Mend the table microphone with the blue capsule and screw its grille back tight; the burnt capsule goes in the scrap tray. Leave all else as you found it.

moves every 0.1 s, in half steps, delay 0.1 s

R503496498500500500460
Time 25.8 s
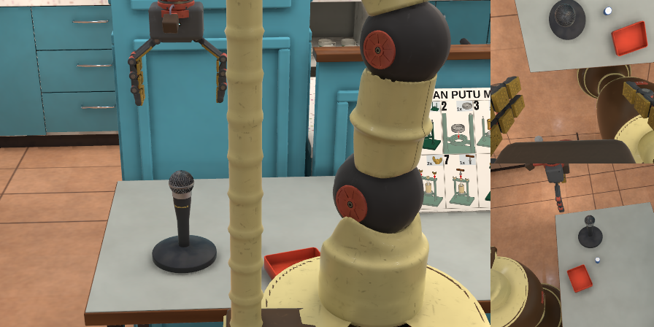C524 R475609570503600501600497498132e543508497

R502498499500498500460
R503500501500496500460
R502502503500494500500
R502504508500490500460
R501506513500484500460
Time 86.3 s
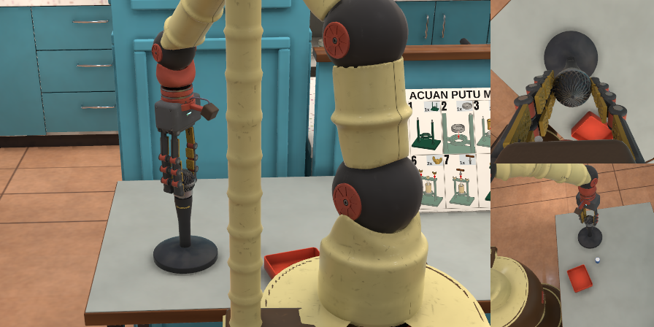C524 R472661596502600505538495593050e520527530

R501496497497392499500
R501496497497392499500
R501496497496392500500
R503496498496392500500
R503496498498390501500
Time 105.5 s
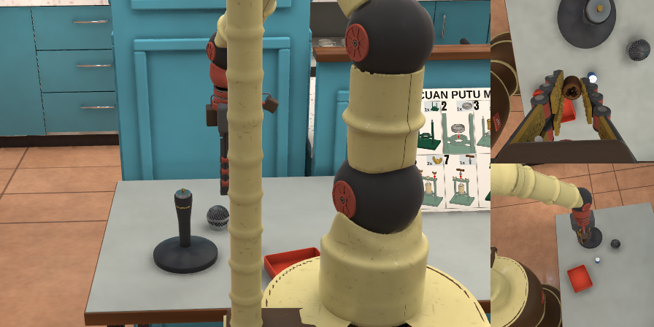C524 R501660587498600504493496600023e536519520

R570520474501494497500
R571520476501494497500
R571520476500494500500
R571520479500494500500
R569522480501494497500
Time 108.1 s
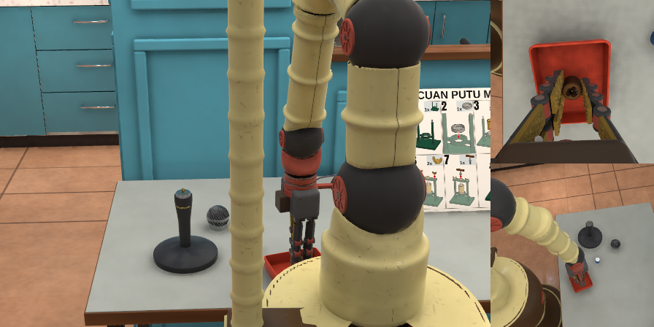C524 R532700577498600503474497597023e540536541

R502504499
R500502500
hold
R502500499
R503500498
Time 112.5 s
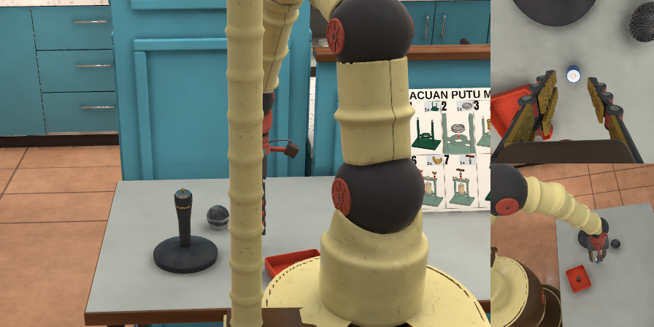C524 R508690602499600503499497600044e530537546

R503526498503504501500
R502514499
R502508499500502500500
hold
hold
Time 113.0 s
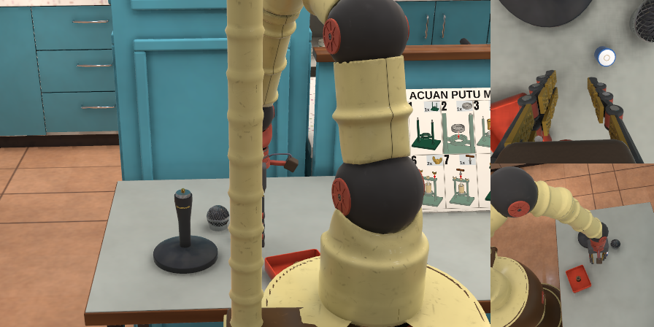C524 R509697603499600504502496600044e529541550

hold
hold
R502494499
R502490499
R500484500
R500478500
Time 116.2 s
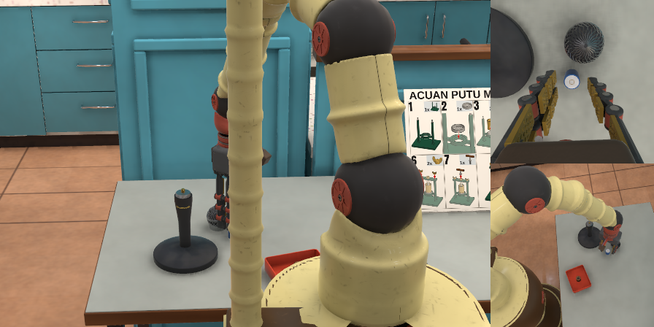C524 R497696618501600504556497583044e523548557

R503522498
R502518499
R501512497
R501506497
hold
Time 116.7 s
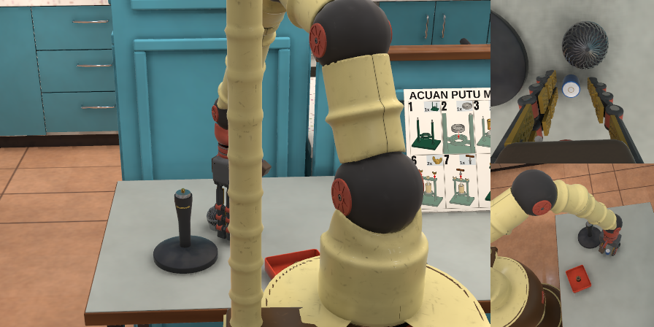C524 R497702618501600504556497583044e522551559

hold
hold
R503496498500500500469
R503498496
hold
hold
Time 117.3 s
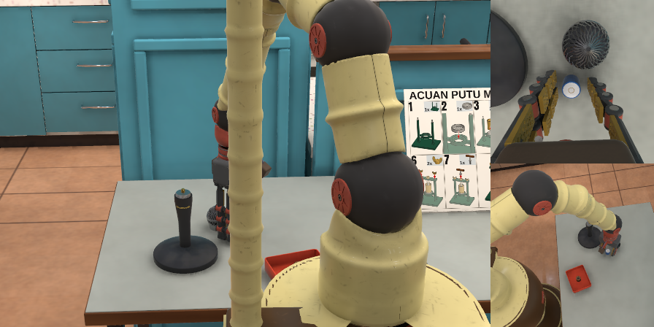C524 R497702618501600504556497583038e522551559

hold
hold
hold
hold
hold
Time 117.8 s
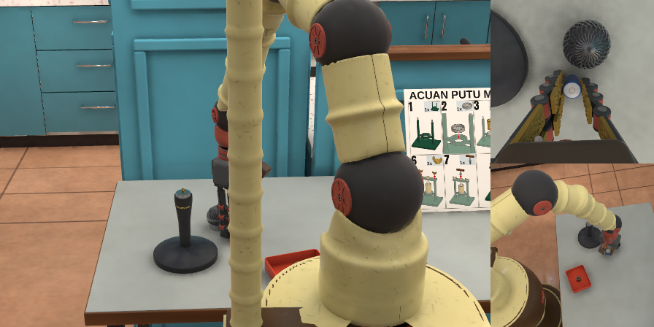C524 R497702618501600504556497583023e522551559

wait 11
R502494499
R502492499
R502486499
R503482496
R503476496
R501474497
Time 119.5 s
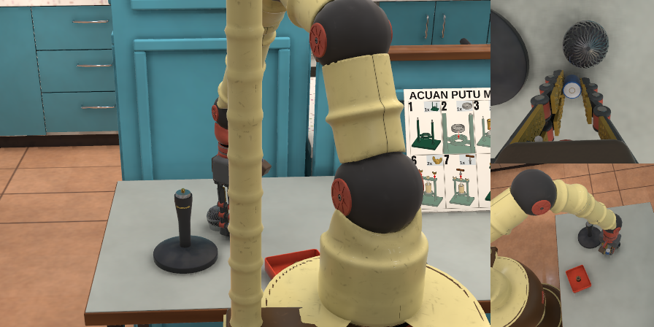C524 R497700618501600504556497583023e523550558

R500468500
R502464499
R503456498
R503452496
R501450497
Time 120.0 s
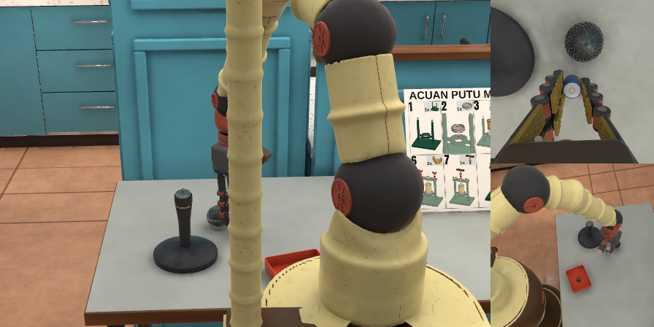C524 R497691618501600504556496583023e525543554

R501448497500498500500
R501446502500492500500
R502444499500488500500
R502444499500486500500
R503444496499486498500
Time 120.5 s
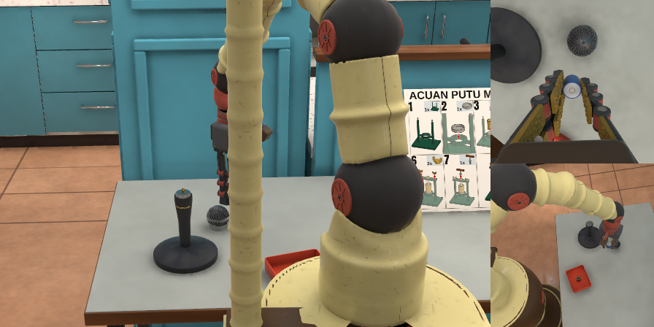C524 R497678617500600504551496586023e527536548

R501444497499486498500
R500446496500486500500
R493446492500486500500
R490448487500486500500
R483450482500484500500
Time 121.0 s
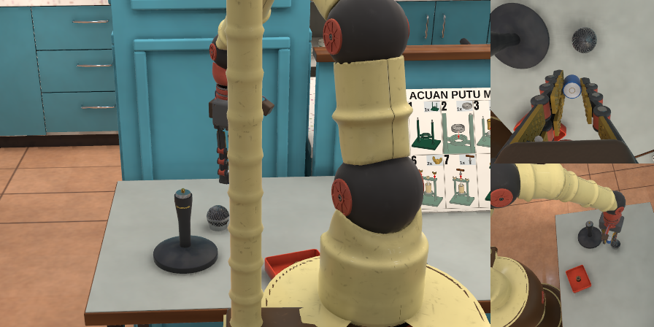C524 R497666617500600504541496591023e529531542

R477456476498484501500
R474462471498486501500
R472470470500486500500
R469476469500486500500
R465476469500486500500
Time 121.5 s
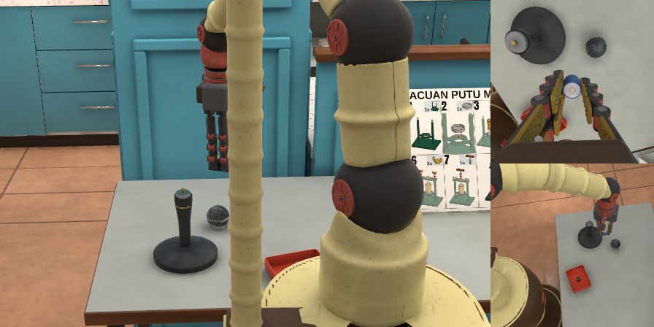C524 R490656610500600505527496596023e528525534

R464478468498486501500
R465480469498486501500
R466480468500486500500
R465478467500486500500
R466478464500486500500
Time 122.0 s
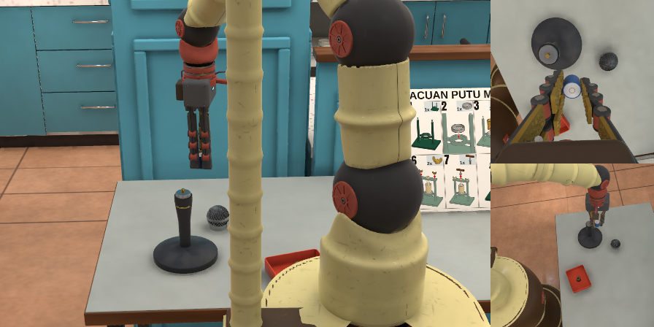C524 R480651602500600504514496599023e526523528

R467482466498486501500
R473496472498486501500
R477510479498488501500
R487524489
R495528496501498502500
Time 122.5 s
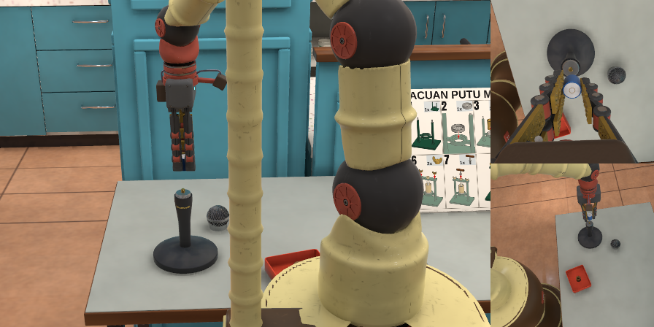C524 R472651595499600503503497600023e523523527

R501528497
R503522498
R503516498
R503512498
R501506497
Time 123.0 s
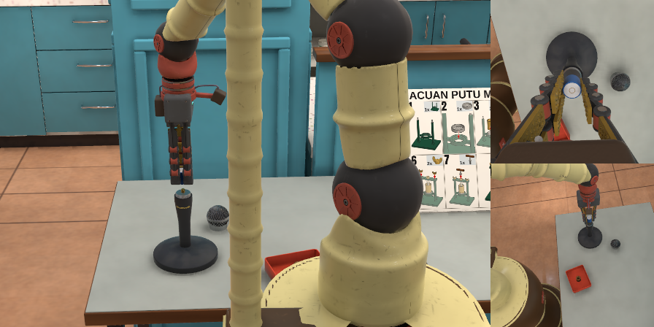C524 R472658595499600504502496600023e521526529

R501502497
hold
hold
hold
R503498498
R503500498
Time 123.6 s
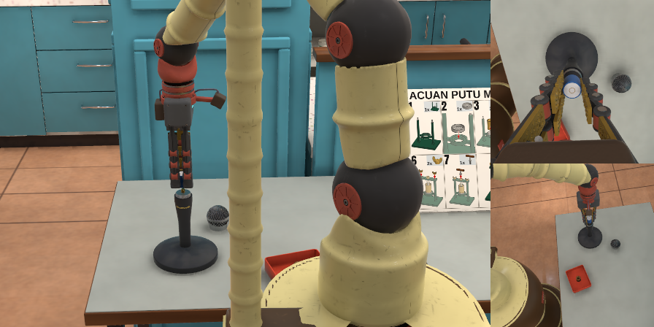C524 R472659595499600504502496600023e521526529

R503502498
R502502499
R501502497
R501502497
hold
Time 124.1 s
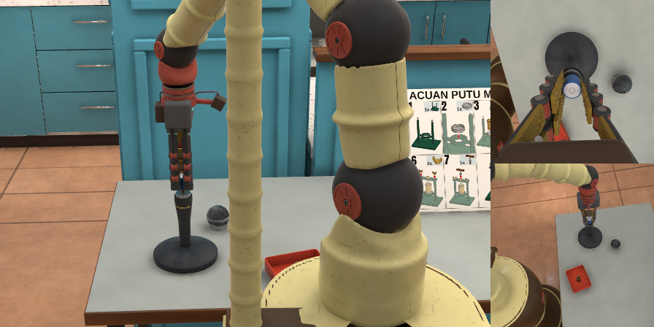C524 R472661595499600504502496600023e521527530

R503500498
hold
R502500499
R502500499
R502500499
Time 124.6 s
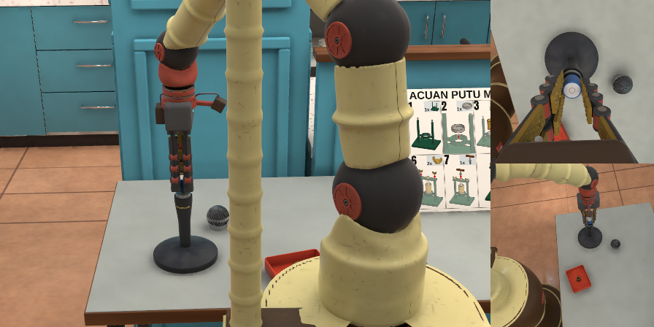C524 R472661596499600504502496600023e520527531

R502500499
hold
R502500499
R502500499
R502500499
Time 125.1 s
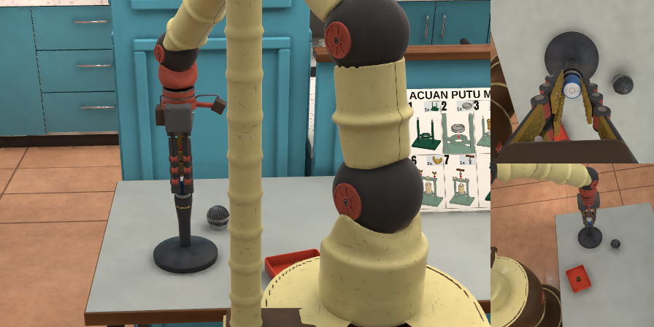C524 R472662596499600503502497600023e520527531

R502500499
R502502499
R501502497
R501502497
R502496499
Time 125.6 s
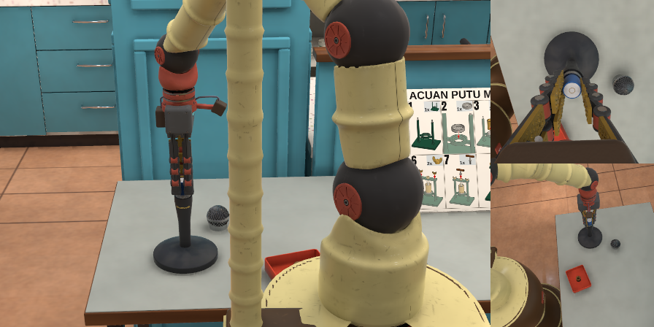C524 R472663595499600504502496600023e520528531

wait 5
R501498497
hold
R501500497
R501502497
hold
hold
hold
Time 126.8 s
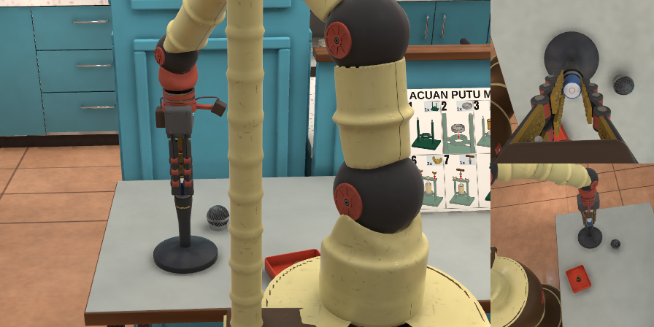C524 R472663595499600504502496600023e520528531

hold
hold
R503500496
R501498497
R501496497
R501494497
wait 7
R501492497500500500519
hold
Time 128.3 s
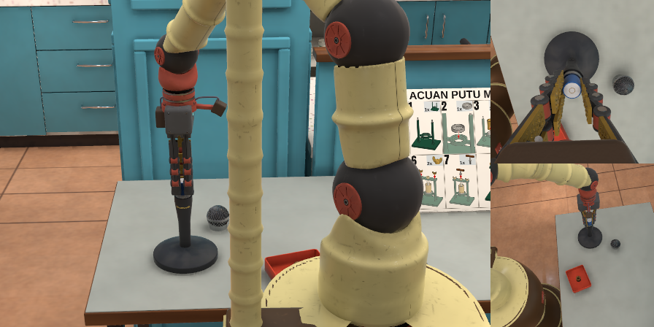C524 R472663595499600504502496600023e520528531

hold
hold
R503498498
hold
hold
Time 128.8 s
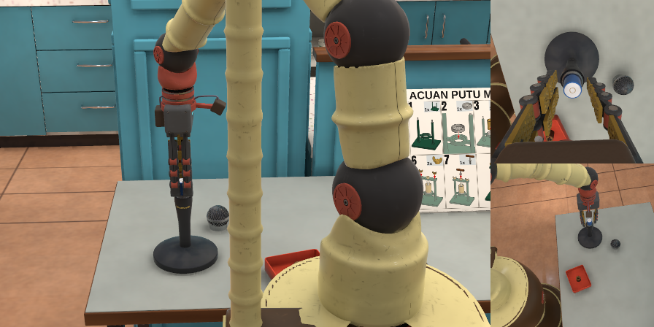C524 R472663595499600504502496600042e520527531

hold
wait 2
R502492499
R502490499
R502484499
R503480496
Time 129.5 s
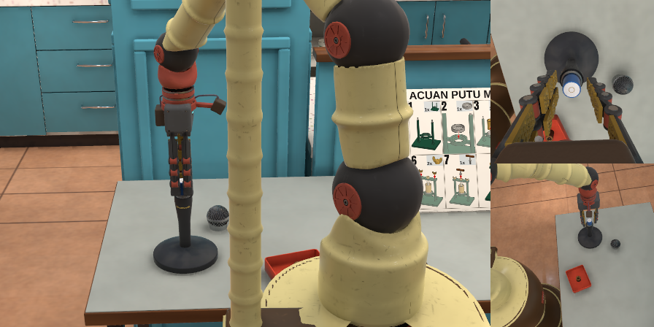C524 R472662596499600504502496600042e520527530

R503472496
R503468498500500500528
R503460498
R505456502
R509458511
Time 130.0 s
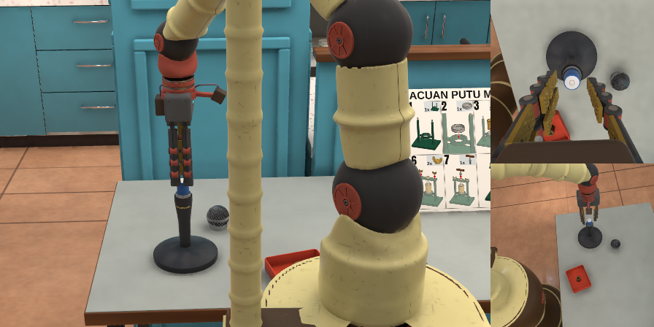C524 R472654596499600504502496600042e523524527

R515466526
R521480538
R525494545
R526502547
R529502548
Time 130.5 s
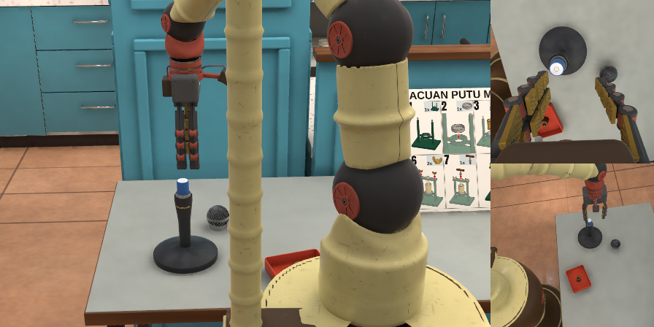C524 R476649604499600503502497600070e524525531

R529502548
R530504550
R527506549
R527506549
R526506547
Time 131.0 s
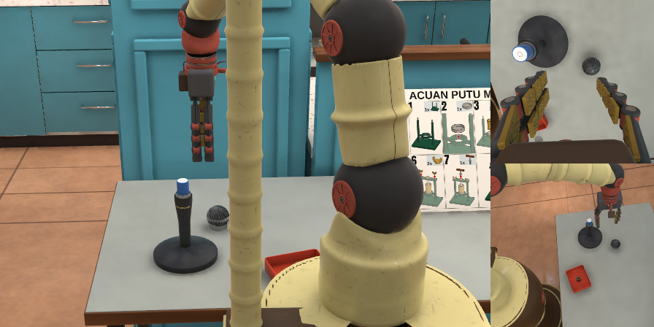C524 R483651618499600503502497600070e525529540

R524512544
R520524537
R517538527
R511546515
R507550505
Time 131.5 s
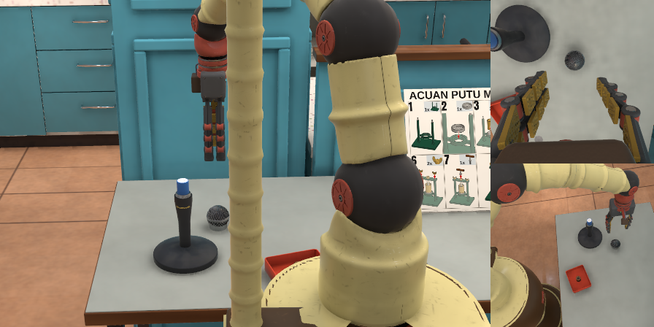C524 R488658628499600503502497600070e525534548

R503550498
R503552496
R503552498
R504552500
R504546500
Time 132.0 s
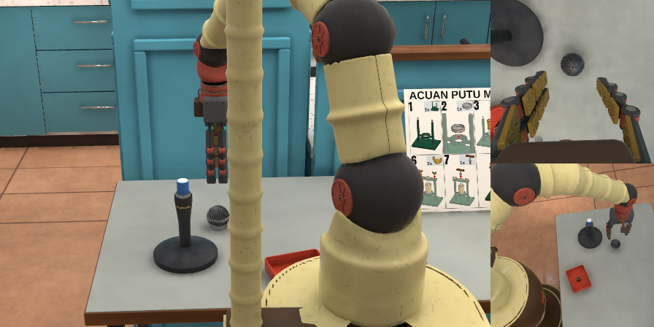C524 R489673628499600503502497600070e523541554

R502540499
R501536497
R501530497
R503522496
R503516496
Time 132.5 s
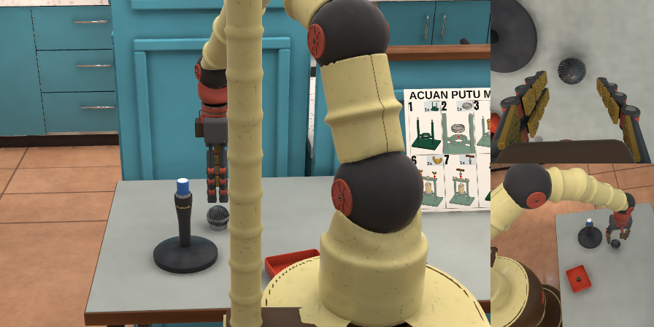C524 R489683629499600503502497600070e521546557

R502510499
R502504499
hold
hold
R501502497
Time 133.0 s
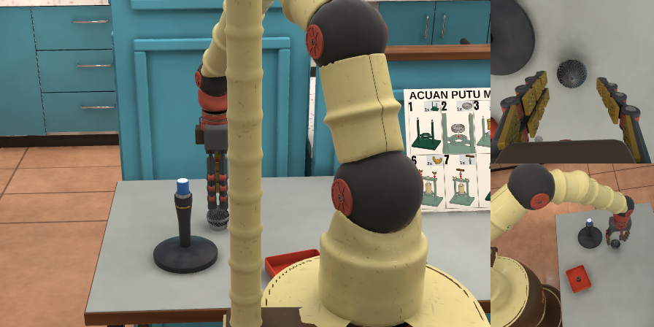C524 R489686629499600504502496600070e521547558

R501510497
R501520497
R502528499
R502532499
R502530499
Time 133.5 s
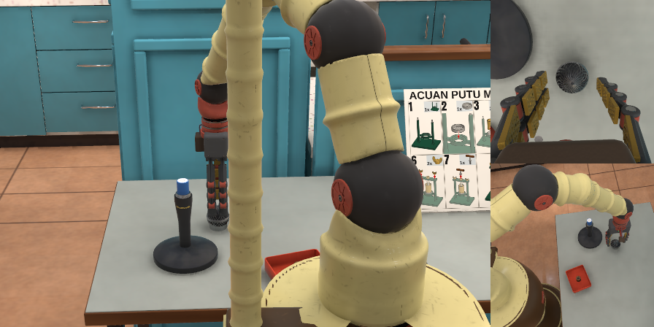C524 R488692629499600503502497600070e520551561

R502528499
R502528499
R502522499
R501512497
R501502497
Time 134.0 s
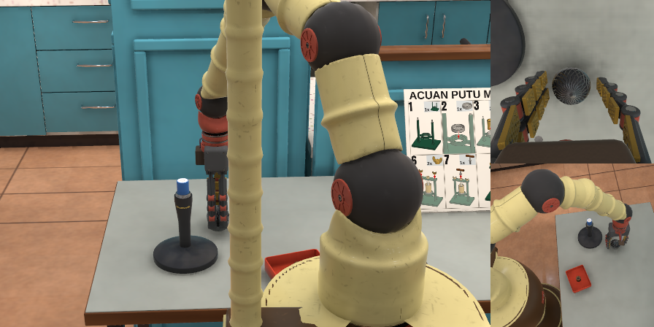C524 R488699629499600503502497600070e518555563

R502498499
hold
R502496499
hold
hold
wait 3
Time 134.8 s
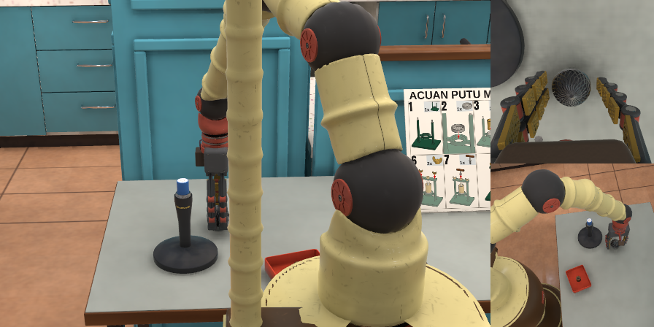C524 R488699629499600504502496600070e518555563

R502496499500500500471
hold
hold
hold
hold
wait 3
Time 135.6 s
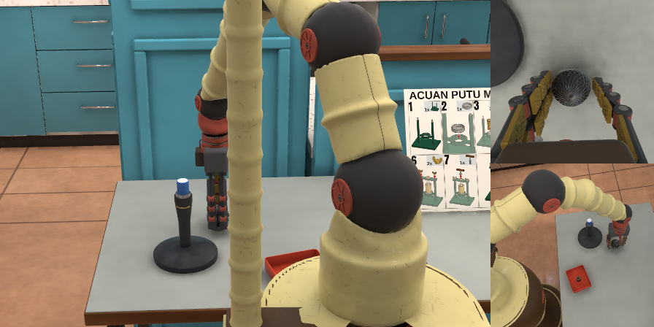C524 R488699629499600504502496600051e518555563

R501496497
hold
hold
hold
R502494499
R501490497
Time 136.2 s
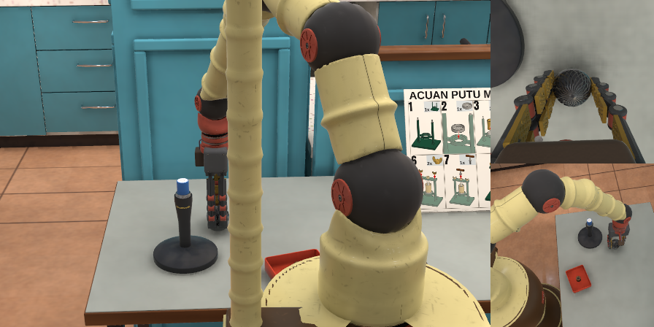C524 R488699629499600504502496600050e518555563

R501486497
R500482496
R503476496
R503470496
R503466498
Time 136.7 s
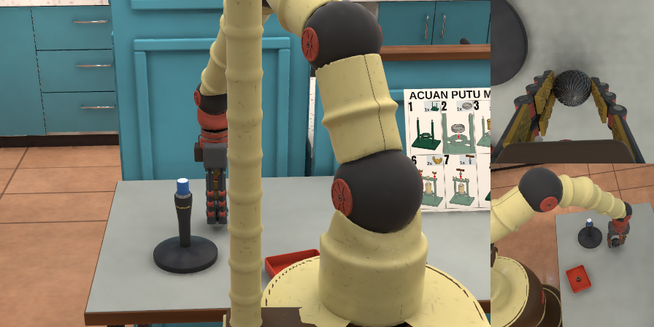C524 R488696629499600504502496600050e519553562

R502462499
R502456499
R501450497
R501444497
R503440496
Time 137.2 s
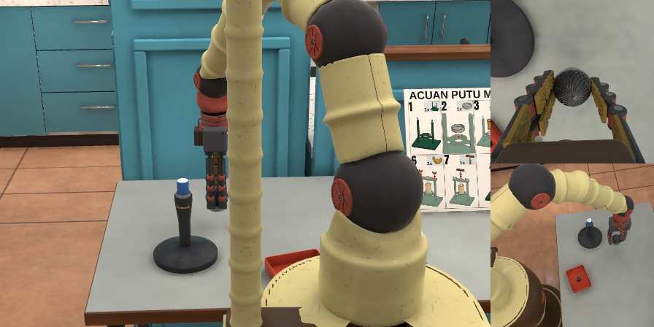C524 R488684629499600504502496600050e521546557

R503440496
R501442497
R501442497
R502440499
R503440498
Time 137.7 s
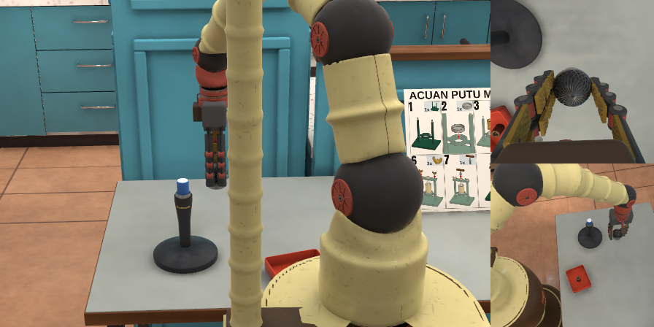C524 R488669628499600504502496600050e523539552

R503440498
R501442493
R496442489
R491448480
R489452472
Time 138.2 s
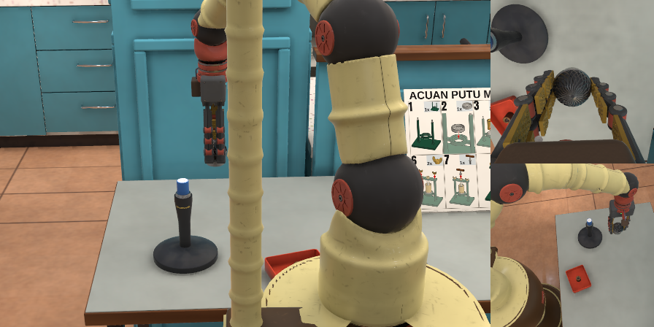C524 R487655626499600504503496600050e525532545

R486460462
R481466458
R478474453
R478478453
R479480450
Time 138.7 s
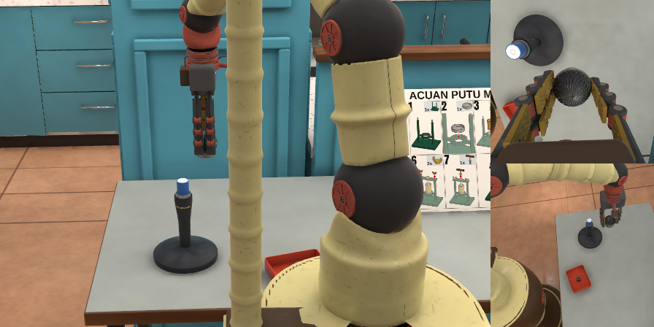C524 R481648616499600504502496600050e525526536

R479480450
R477478451
R477478451
R479478450
R483482450
